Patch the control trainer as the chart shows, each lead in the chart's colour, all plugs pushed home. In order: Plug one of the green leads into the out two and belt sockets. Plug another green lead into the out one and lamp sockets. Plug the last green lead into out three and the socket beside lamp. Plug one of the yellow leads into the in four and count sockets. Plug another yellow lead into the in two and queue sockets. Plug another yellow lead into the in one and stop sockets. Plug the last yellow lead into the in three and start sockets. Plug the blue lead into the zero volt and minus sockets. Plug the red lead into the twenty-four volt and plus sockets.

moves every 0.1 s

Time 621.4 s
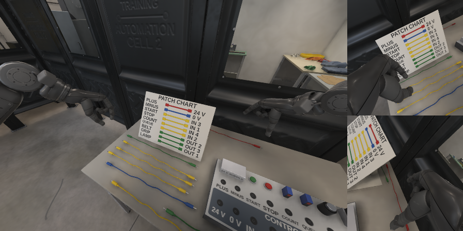C538 R582576339489599512467485593072t515488623i515605624m506543574r490540566l479539560e636562249 L436570334529594482448500414012t515472624i515435625m506456574r490460566l478461560e372565266 E500534

hold
hold
hold
hold
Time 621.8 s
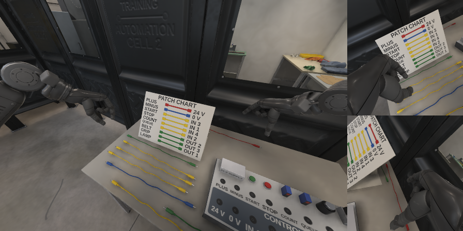C538 R582576340489599512468485593072t515488623i515605624m506543574r490540566l479539560e635562251 L436570335529594482448500414012t515472624i515435625m506456574r490460566l478461560e373565267 E500534

hold
hold
hold
hold
hold
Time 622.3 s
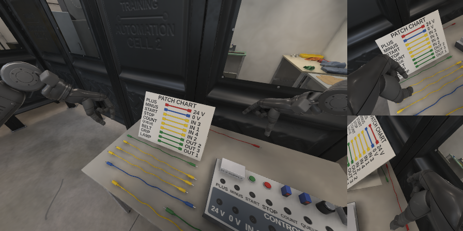C537 R582576340489599512468484593072t515488623i515605624m506543574r490540566l479539560e635562251 L436570335529594482448500414012t515472624i515435625m506456574r490460566l478461560e373565268 E500534

hold
hold
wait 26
R504508512499501503500t500504501i500490502
R509518526498501506500t500510501i500484501
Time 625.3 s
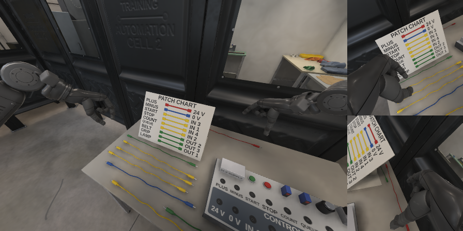C537 R583578343487598512468485594067t515490624i515600625m506543574r490540566l479539560e635563252 L436570335529594482448500414012t515472624i515435625m506456574r490460566l478461560e373565268 E500534

R513528540496502508500t500511501i500484497
R515531546496502509500t500512500i500488491
R515533548496502510500t500510496i501489484
R512534548496502510500t500512489i501489486
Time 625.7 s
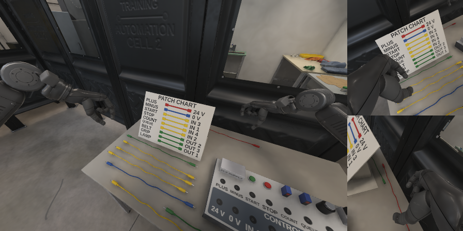C537 R588589358476597507472486595045t515503624i515583616m506543574r490540566l479539560e630570262 L436570335529594482448500414012t515472624i515435625m506456574r490460566l478461560e373565268 E500534

R504535547496502509500t500512483i501490491
R494536546495502509500t501509486i501491497
R481536541495501507500t501511492i501495500
R470534537495500506500t500506499i500498500
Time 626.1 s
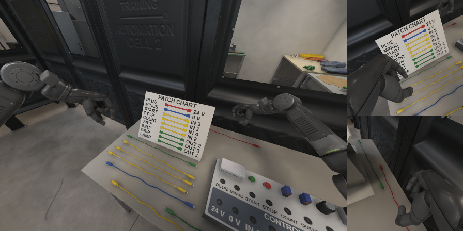C537 R584605377464593499475491596023t516519607i517571608m506543574r490540566l479539560e620578277 L436570335529594482448500414012t515472624i515435625m506456574r490460566l478461560e373565268 E500534

R462533532495499504500t500508498i501493497m500500498r500501498l500500498
R458531528496498504500t500502499i500498500m500501500r500501500l500501500
R456532526496498503500t501502499l500500501
R457534525495499503500t501501500m500500501r500500501l500500501
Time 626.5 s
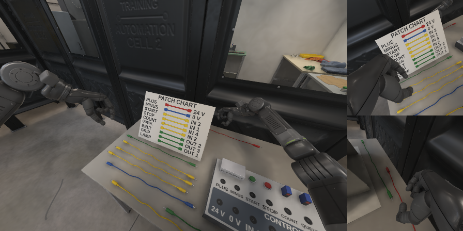C537 R568618387459591492473496596018t517523606i517568608m506544574r490540566l479539560e605583290 L436570335529594482448500414012t515472624i515435625m506456574r490460566l478461560e373565267 E500534

R463538522496499502500t501504499i501496499m500500499r500500499l500500499
R470542517497499502500t500501500i500501500m500499500r500499500l501500500
R482540510
R492533504m500500501r500500501l500500501
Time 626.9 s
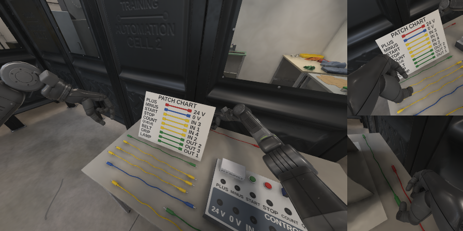C538 R558633393457589487471500596016t517525606i517569608m506543574r490540566l479539560e589585299 L436570335529594482448500414012t515472624i515435625m506456574r490460566l478461560e373565267 E500534

R498520500500500500500
hold
hold
hold
R501499499
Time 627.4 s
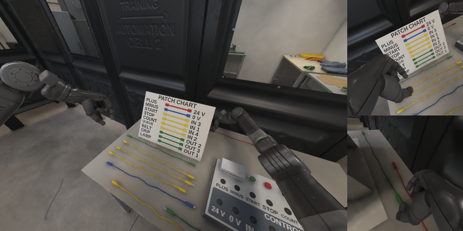C537 R557637393457589487471500596017t517524606i517569608m506544575r490540566l478539560e586587300 L436570335529594482448500414012t515472624i515435625m506456574r490460566l478461560e373565267 E500534

R501501499
R498508498500502500500
R495516498
R493520498500502500500
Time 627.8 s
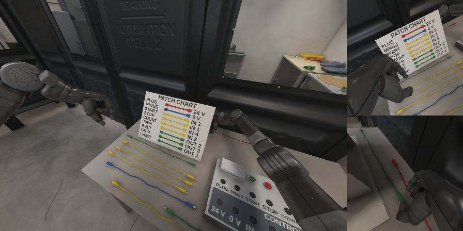C537 R556641393457589488473500596017t517524606i517569608m506544575r490540566l478539560e586588300 L436570335529594482448500414012t515472624i515435625m506456574r490460566l478461560e373565267 E500534

R493517498
R495510498
hold
R500499499
hold
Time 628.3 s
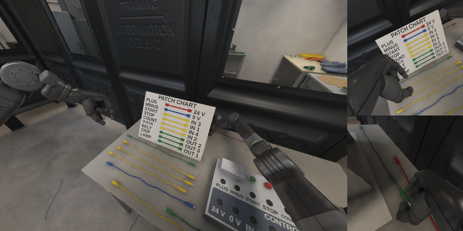C537 R555645393456589488473500596017t517524606i517569608m506544575r490540566l478539560e583590299 L436570335529594482448500414012t515472624i515435625m506456574r490460566l478461560e373565267 E500534

hold
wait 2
R501497498
hold
hold
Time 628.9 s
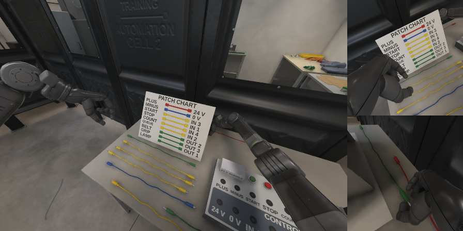C537 R555645393456589488474500596017t517524606i517569608m506544575r490540566l478539560e584590299 L436570335529594482448500414012t515472624i515435625m506456574r490460566l478461560e373565267 E500534

hold
R500499499
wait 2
R501499499
R501500499
hold
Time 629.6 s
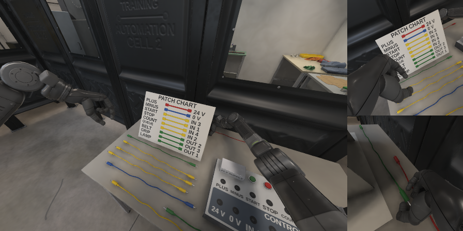C537 R555645393456589488474500596017t517524606i517569608m506544575r490540566l478539560e584590299 L436570335529594482448500414012t515472624i515435625m506456574r490460566l478461560e373565267 E500534

R500500499
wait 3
Rt500505500i500495500
hold
Ri501495500
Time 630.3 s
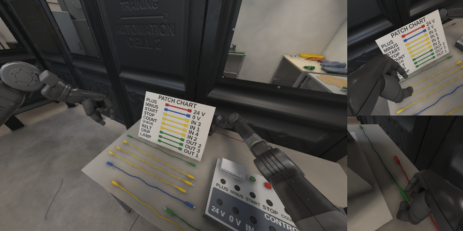C537 R555645393456589488474500596014t517526606i517567608m506544574r490540566l478539560e584590299 L436570335529594482448500414012t515472624i515435625m506456574r490460566l478461560e373565267 E500534

Ri501495500
Ri501495500
Rt500501500i500495500
Rt500503500i500495500
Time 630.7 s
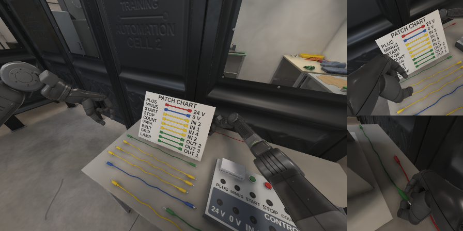C537 R555645393456589488474500596007t517530606i518561608m506544574r490540566l478539560e584590299 L436570335529594482448500414012t515472624i515435625m506456574r490460566l478461560e373565267 E500534

R501500499t500504500i500495500
Rt501504500i501495500
R500500499t500500499i500499499r500500499
R500500499t501502498i501497497m500500497r500500497l501500498
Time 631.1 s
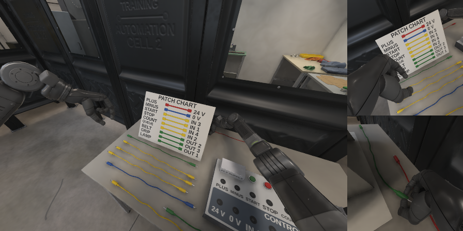C537 R555646393456589488474500596003t517532607i519557609m506543574r490540566l478539560e583590299 L436570335529594482448500414012t515472624i515435625m506456574r490460566l478461560e373565267 E500534

R500501499l501500497
Rt501504499i501496499m500500497r500500497
Rm500500497r500500497l501500497
R500500499t499502500i500497500m500500497r500500497
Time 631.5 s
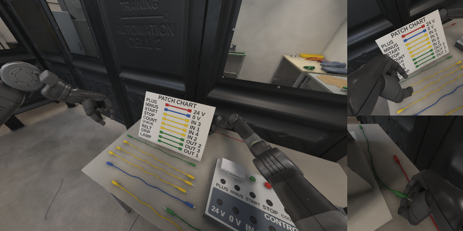C537 R555646393456589488474500596002t518533606i519557607m506544571r490540563l479539557e583590300 L436570335529594482448500414012t515472624i515435625m506456574r490460566l478461560e373565267 E500534

Rt499500500i500498499m500500497r500500497l500500498
Rm500500497r500501498l500501498
Rm500500499
Rt500501500
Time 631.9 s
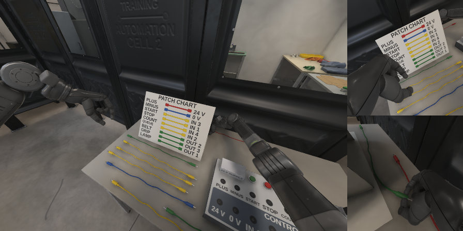C537 R555646393456589488474500596002t518533606i519556608m506544567r490541560l479540554e583590300 L436570335529594482448500414012t515472624i515435625m506456574r490460566l478461560e373565268 E500534

Rr499501500
Rt500502499m500500499r499501499
Ri501497498m500501498l500501499
Rr500501498
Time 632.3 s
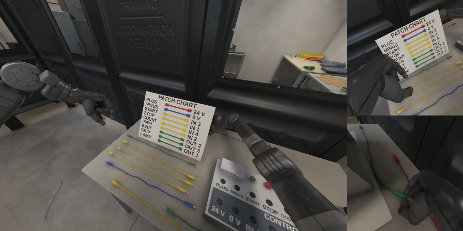C537 R555646393456589488474500596001t518534606i519557608m507544567r490541559l479541554e583590300 L436570335529594482448500414012t515472624i515435625m506456574r490460566l478461560e373565268 E500534

Rm500501498l500501498
Ri500496498l500500499
Rt500502499m500500499 Lt500502500i499498500
R500498498t500507497i501492495m500499500 L501499499500501500500t500503500i499496500
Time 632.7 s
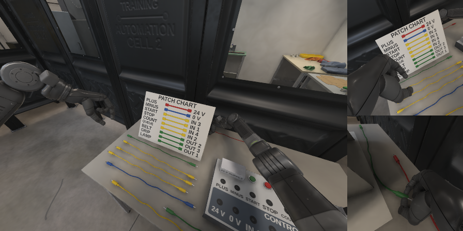C537 R555646393456589488474500596001t518534606i519557607m507545565r490542558l478541552e583590300 L436570335529594482448500414012t515472624i515434625m506456574r490460566l478461560e373565268 E500534

R500495498t501512494i503487492 L501499499501503500500
R501491499m500500499r500501499l500500499 L501499499501502500500t500502500
R501488499t501509496i502490495m500501498r500501498 L500499499500499500500
R501484499t501506497i502492496 L500499499499497500500
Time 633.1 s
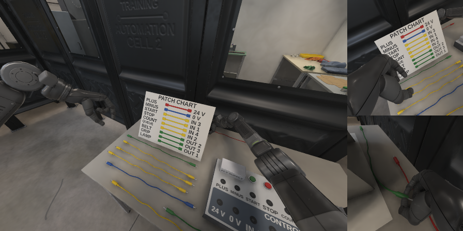C538 R555644393456589488474500596001t517534606i519556608m507544565r490542557l478541552e584590299 L436570335529594482446501416016t515475624i515431625m506456574r490460566l478461560e373566267 E500534

R501481498501501501500
R505475497506504503500m500500499
R510470493513507506500
R515461489519510509500t501507497
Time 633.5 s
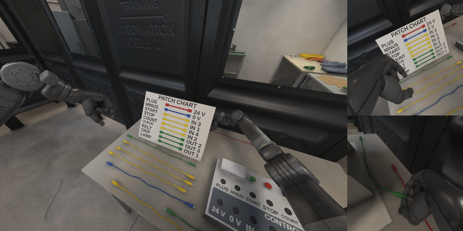C538 R556637393454589494477495597001t517534606i520556608m507545563r490543556l478541551e594593293 L436570335529594482448500414016t515475624i515431625m506456574r490460566l478461560e373565267 E500534

R519453487523511510500t501509496i501490494 L502498498
R522447486525512511500t501510495i501489493
R523445485526513511500t501512494i501488492e536508456
R524446485527512511500t502513493i501486491
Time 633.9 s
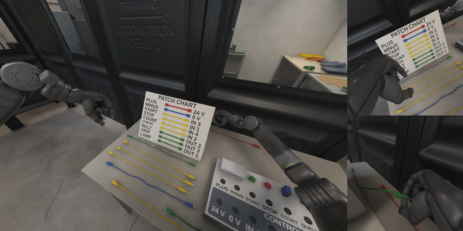C537 R563616389445577532496460592001t517534606i521556608m507545562r490543556l478541551e609598277 L436570335529594482448500414016t515475624i515431625m506456574r490460566l478461560e373565268 E500534

R525447485528512510500t502515492i501485490
R526449485528511508500
R527448485529511506500l500501499
R528447485529510504500
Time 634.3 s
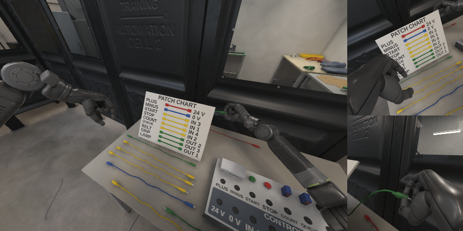C537 R573595385445553564514430570001t517534606i519556608m507545562r490543556l478541551e617600264 L436570335529594482448500414016t515475624i515431625m506456574r490460566l478461560e373566268 E500534

R528448485530510502500
R528447486530510500500
R526448485529509497500
R526448486529508495500
